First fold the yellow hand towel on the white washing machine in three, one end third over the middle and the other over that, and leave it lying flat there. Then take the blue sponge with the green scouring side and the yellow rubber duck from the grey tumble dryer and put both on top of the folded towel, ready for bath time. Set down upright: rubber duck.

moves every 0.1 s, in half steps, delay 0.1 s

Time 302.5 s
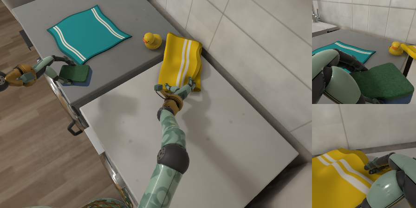C564 R531675355482557580596491528081t514494603i518590604m503590605e516622269 L438648344574567503500504400050t513494604i518432606m504431605e377601278

hold
hold
Rm498498501
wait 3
Rm498498502
Rt498500500
hold
Rm498497501
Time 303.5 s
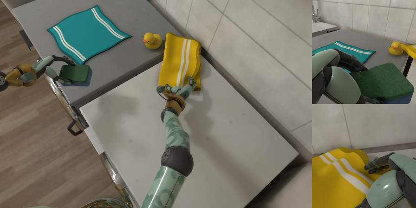C564 R531675355478556580594492532081t513494603i518590604m504590605e518622268 L438648345574567503500504400050t513494604i518432606m504431605e377601278

hold
hold
Rm497497501
hold
Rm497497500
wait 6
Rm496497501
hold
hold
hold
Rt499500500
Rm497496501
hold
R497508494499498501500
R491508492499496501500
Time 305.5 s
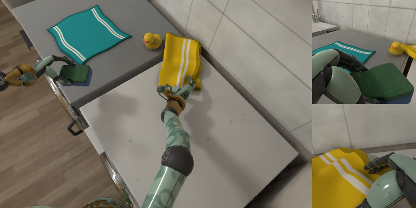C564 R531675355478556580594492532081t513494603i518590604m503590605e518622268 L438648345574567503500504400050t513494604i518432606m504431605e376601278

R487506491497494503500
R484506491497492503500m497494502
R483506489497492503500
R481506491497494503500m497492502
